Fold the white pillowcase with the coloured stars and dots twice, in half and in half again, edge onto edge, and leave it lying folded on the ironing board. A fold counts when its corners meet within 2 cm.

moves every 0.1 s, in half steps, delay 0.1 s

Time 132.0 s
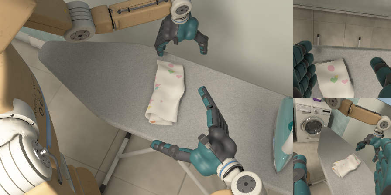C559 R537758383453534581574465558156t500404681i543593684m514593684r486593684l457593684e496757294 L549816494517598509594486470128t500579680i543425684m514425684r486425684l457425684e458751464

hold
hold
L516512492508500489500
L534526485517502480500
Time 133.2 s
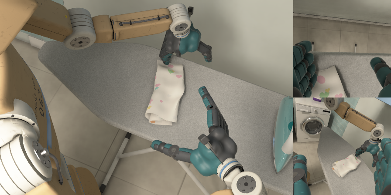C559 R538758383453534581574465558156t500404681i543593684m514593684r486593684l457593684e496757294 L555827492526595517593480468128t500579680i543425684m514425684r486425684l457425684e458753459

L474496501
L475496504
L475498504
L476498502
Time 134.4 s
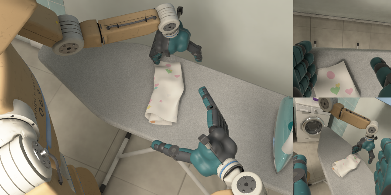C559 R538758383453534581574465557156t500404681i543593684m514593684r486593684l457593684e496757294 L546827492526595517593480468128t500579680i543425684m514425684r486425684l457425684e448760458

hold
L497498500
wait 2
L497496500
hold
L499488502
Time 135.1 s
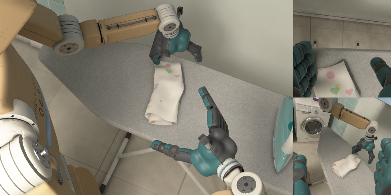C559 R538758383453534581574465557156t500404681i543593684m514593684r486593684l457593684e496757294 L546828492526595517593480468128t500579680i543425684m514425684r486425684l457425684e448760458

L499476502
L507472500
L518480499
L528488499
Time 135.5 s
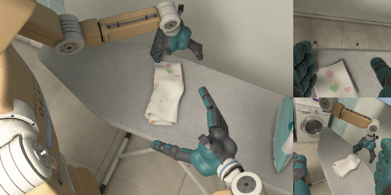C559 R538758383453534581574465557156t500404681i543593684m514593684r486593684l457593684e496757294 L547824493526595517593480468128t500579680i543425684m514425684r486425684l457425684e449759458

L531494498
L524500498
L511506498
L498510499
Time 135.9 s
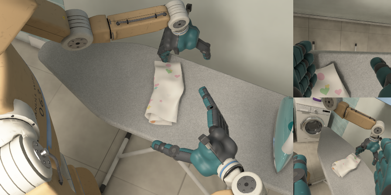C559 R538758383453534581574465557156t500404681i543593684m514593684r486593684l457593684e496757294 L554824492526595517593481468128t500579680i543425684m514425684r486425684l457425684e457754459

L494510501
L494512501
L497512500
L497508500
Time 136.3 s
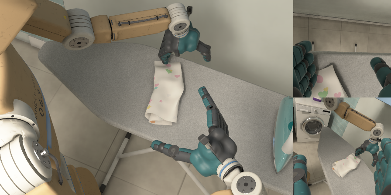C559 R537758382453534581574465557156t500404681i543593684m514593684r486593684l457593684e496757294 L554827492526595517593481468128t500579680i543425684m514425684r486425684l457425684e457754459

L496502499
hold
hold
L487500500500500497500
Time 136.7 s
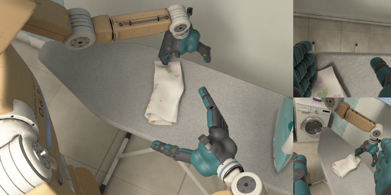C559 R538758382453534581574465557156t500404681i543593684m514593684r486593684l457593684e496757294 L554828492525595517593481468128t500579680i543425683m514425683r486425683l457425683e458753459

L479500502
L473502502
L473502502
L473502502l500499500
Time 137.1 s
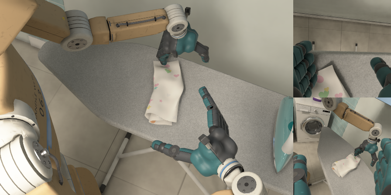C559 R538758383453534581574465558156t500404681i543593684m514593684r486593684l457593684e496757294 L552828492526595517593480468127t500579680i543425684m514425684r486425684l457426684e455755459

L473502502
L475502504
L475502504
hold
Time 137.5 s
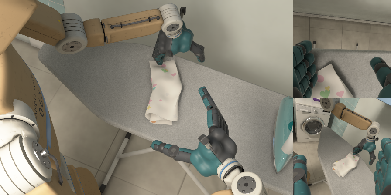C559 R538758382453534581574465558156t500404681i543593684m514593684r486593684l457593684e496757294 L548828492526595517593480468127t500579680i543426684m514426684r486426684l457426684e450759458

Ll500498500
L492502501
hold
hold
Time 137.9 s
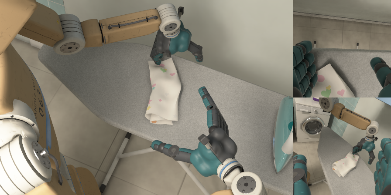C559 R538758382453534581574465557156t500404681i543593684m514593684r486593684l457593684e496757294 L547828493526595517593480468127t500579680i543426684m514426684r486426684l457426684e449759458

Ll500497499
L496502502
L504502501
L510502500
L516500499
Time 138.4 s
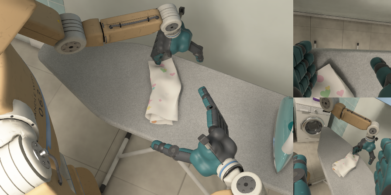C559 R537758382453534581574465557156t500404681i543593684m514593684r486593684l457593684e496757294 L548828492525595517593481468129t500579680i543424683m514424683r486424683l457424683e450759459

L518500499
L518500499
L518498499
L517500498
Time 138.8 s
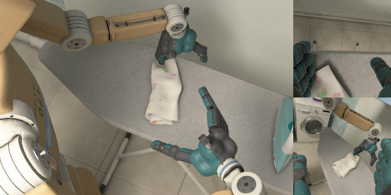C559 R538758383453534581574465557156t500404681i543593684m514593684r486593684l457593684e496757294 L552828492525596517593482468130t500579680i543423683m514423683r486423683l457423683e456754459

L517498498l500501500
L517498498
L514498498
hold
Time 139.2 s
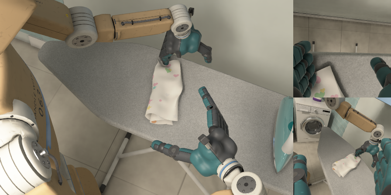C559 R538758382453534581574465557156t500404681i543593684m514593684r486593684l457593684e496757294 L556828492525595517593482468130t500579680i543423683m514423683r486423683l457423683e460751459

Ll500502500
hold
hold
Ll500503500
hold
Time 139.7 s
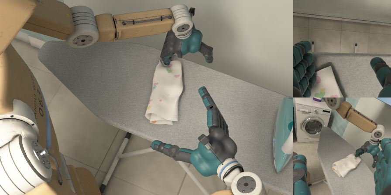C559 R538758382453534581574465557156t500404681i543593684m514593684r486593684l457593684e496757294 L556828492525595517593481468129t500579680i543423683m514423683r486423683l457423683e460751459

L497488500
L497476500l500503501
L496466502
L493464502l500501500
L493464500
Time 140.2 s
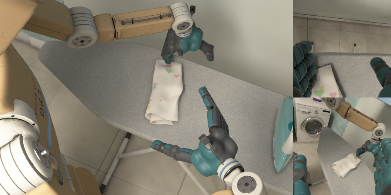C559 R538758383453534581574465558156t500404681i543593684m514593684r486593684l457593684e496757294 L557823492526595517593480468128t500579680i543425684m514425684r486425684l457425684e458752459

L491466498l500499500
L479472484494506508500
L463482470487512520500
L452486457482516527500
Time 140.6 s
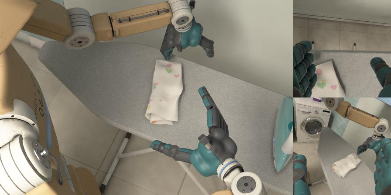C559 R538758382453534581574465558156t500404681i543593684m514593684r486593684l457593684e496757294 L554818491525596515592481466128t500579680i543425684m514425684r486425684l457425684e457753459

L447490451480516530500
L445492449480518530500
L447494451480518530500
L461496466486512522500
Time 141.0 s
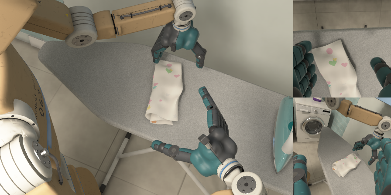C559 R538758383453534581574465558156t500404681i543593684m514593684r486593684l457593684e496757294 L544816480506600500590495457128t500579680i543425684m514425684r486425684l457425684e459751460

hold
hold
hold
L480502460493508510500
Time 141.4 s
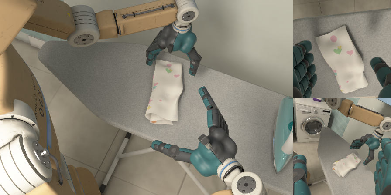C559 R538758383453534581574465557156t500404681i543593684m514593684r486593684l457593684e496757294 L540816476496600494588500452128t500579680i543425684m514425684r486425684l457425684e461750459

L464508421488518519500
L457510401486522522500
L456512405489520522500
L463520420491516518500
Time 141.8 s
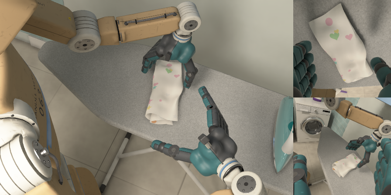C559 R538758383453534581574465558156t500404681i543593684m514593684r486593684l457593684e496757294 L534818462485598488582506443128t500579680i543425684m514425684r486425684l457425684e462751453

L470528440493512512500
L478534459495506506500
L483536472
L490526487
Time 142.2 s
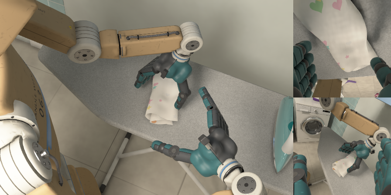C559 R538758382453534581574465557156t500404681i543593684m514593684r486593684l457593684e496757294 L529824448475596486576511436128t500579680i543425684m514425684r486425684l457425684e463752445

L494518495
L496514499
L497512500
L496510499
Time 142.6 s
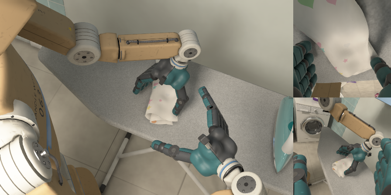C559 R538758383453534581574465557156t500404681i543593684m514593684r486593684l457593684e496757294 L528830446474596485576511436128t500579680i543425684m514425684r486425684l457425684e463752444

L494508498
L492504494
L489500492
L487500488
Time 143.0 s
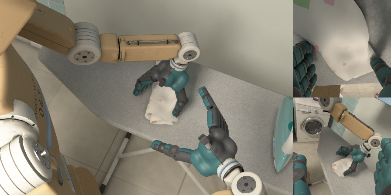C559 R538758383453534581574465557156t500404681i543593684m514593684r486593684l457593684e496757294 L528832446475596485576510436128t500578680i543425684m514425684r486425684l457425684e463753444

L485500486
L485500486
L486500489
hold
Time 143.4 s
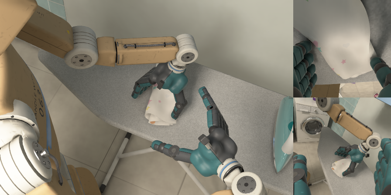C559 R538758382453534581574465557156t500404681i543593684m514593684r486593684l457593684e496757294 L527832443476596485577509436128t500578680i543425684m514425684r486425684l457425684e461754442

L491500496
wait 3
Lt500501500
L493500500
L496500499
L500500500
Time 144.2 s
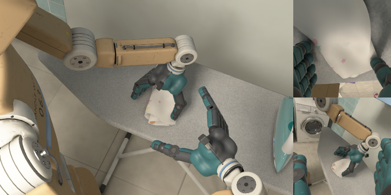C559 R538758382453534581574465557156t500404681i543593684m514593684r486593684l457593684e496757294 L526832443476596485577509436128t500578680i543425684m514425684r486425684l457425684e461754442

L503500500
L502500501
hold
hold
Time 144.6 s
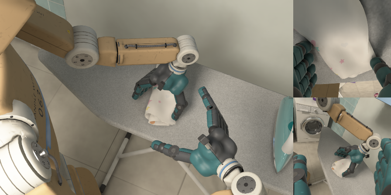C559 R538758382453534581574465557156t500404681i543593684m514593684r486593684l457593684e496757294 L527832442475596484576509436127t500578681i543425684m514425684r486425684l457425684e462753442

L496498502
hold
L496496502
L494486501
L493474502t500502499
L493470502t500501500
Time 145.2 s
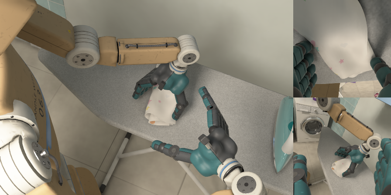C559 R538758383453534581574465557156t500404681i543593684m514593684r486593684l457593684e496757294 L528831443475596485576510436128t500578681i543425684m514425684r486425684l457425684e462753442

L495466506t500500499
L500454517t500499500
L505448534500498500500
L513452552502496494500
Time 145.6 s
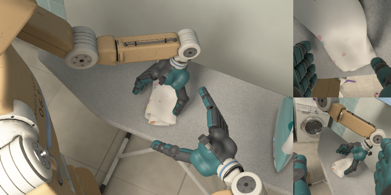C559 R538758382453534581574465557156t500404681i543593684m514593684r486593684l457593684e496757294 L528822445475596485576510436128t500579680i543425684m514425684r486425684l457425684e462753444

L521466568504492488500
L529482584506488482500
L535494591508484479500
L537498595510482477500
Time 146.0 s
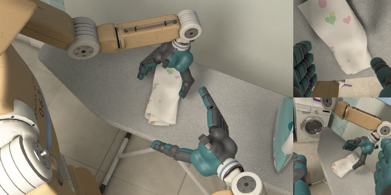C559 R538758383453534581574465557156t500404681i543593684m514593684r486593684l457593684e496757294 L533817458484598487580506441128t500579680i543425684m514425684r486425684l457425684e461752451

L536498592511484476500
L538498593511484476500
L538498593511484476500
L538498593512482474500
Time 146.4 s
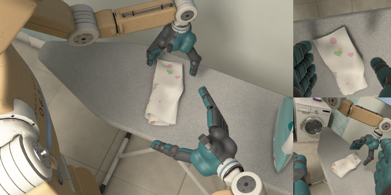C559 R538758383453534581574465557156t500404681i543593684m514593684r486593684l457593684e496757294 L542818479501600493587496451128t500579680i543425684m514425684r486425684l457425684e460750461

L529500579510486477500
L515498544507492488500
L502496511
hold
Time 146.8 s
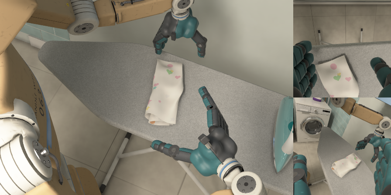C559 R538758383453534581574465557156t500404681i543593684m514593684r486593684l457593684e496757294 L549818495515599500591487460128t500579680i543425684m514425684r486425684l457425684e459747468

L495498496501500498500
L505498494502498497500
L530498480509494492500
L552498467514490488500
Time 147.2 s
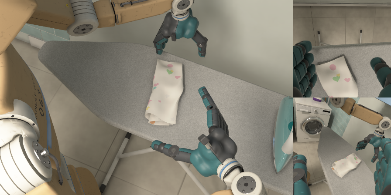C559 R538758382453534581574465557156t500404681i543593684m514593684r486593684l457593684e496757294 L549818494516599501591486460128t500579680i543425684m514425684r486425684l457425684e459748467

L563496459515488486500
L557498463515488486500
L542510471511492488500
L520520483508496493500
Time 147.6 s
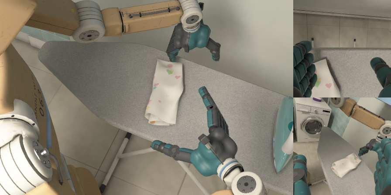C559 R538758383453534581574465558156t500404681i543593684m514593684r486593684l457593684e496757294 L562819487523596513592482466128t500579680i543425684m514425684r486425684l457425684e466745459

L505524494504498495500
L496524499
L493518500
L494510498
